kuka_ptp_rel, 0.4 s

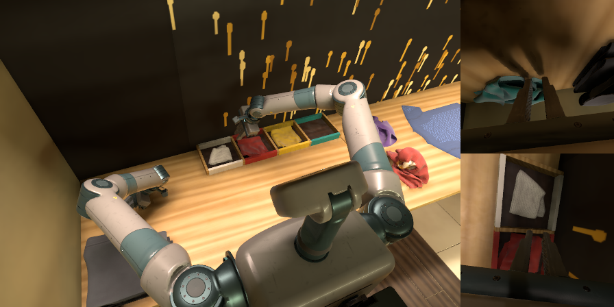R joints 102 28 -121 85 -94 45 152, 790 -157 155, 41 15 -90, 91 -4 41, 19. L joints 86 30 -126 79 62 -93 -33, 662 447 27, 3 77 -64, -100 4 1, 20. Torso joints 736. Base. Camera -122 244 1097, 63 -25 -73, -37 -93 -1

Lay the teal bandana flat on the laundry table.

R: PTP_REL {A1 0.06, A2 0.03, A3 0.03, A4 0.02, A5 0.07, A6 0.06, A7 -0.05}
L: PTP_REL {A1 -1.29, A2 1.62, A3 1.90, A4 -1.01, A5 -2.12, A6 0.09, A7 -1.87}
SET_torso({t1 -0.9})
